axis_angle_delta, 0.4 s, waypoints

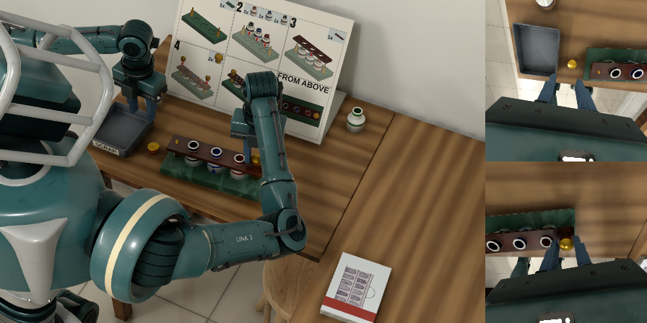R 509 -158 90, -2 0 -100, 34 -94 0, 29. L 457 107 132, 0 0 -100, 0 -100 0, 37. Base. Camera -505 -719 1412, 56 33 -76, 53 -85 2

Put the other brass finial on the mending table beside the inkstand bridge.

right position: 0.0 0.0 0.0; rotation: -0.01 0.00 1.00 1.2; gripper: 2.3
left rotation: -0.89 -0.45 0.04 0.6
base: 0.0 -0.1 0.0
